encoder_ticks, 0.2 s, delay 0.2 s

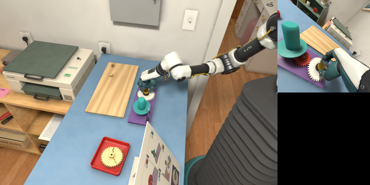R joints -4 31 109 7 -71 41, 429 -414 57, 4 -1 -100, 87 -48 4, 21, tips 15 29 124, 24 66 126, 6 64 125, -10 42 57, -22 41 52. Torso joints 441. Base. Camera 700 273 783, -22 -67 -71, -95 30 2
1999,2398,3285,2128,1246,2510,21,15,29,124,24,66,126,6,64,125,-10,42,57,-22,41,52,441,0,0,2048

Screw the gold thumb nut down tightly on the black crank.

2147,2208,3153,1790,1002,2824,7,16,40,121,22,57,124,6,58,123,-11,42,56,-21,41,51,441,0,0,2048
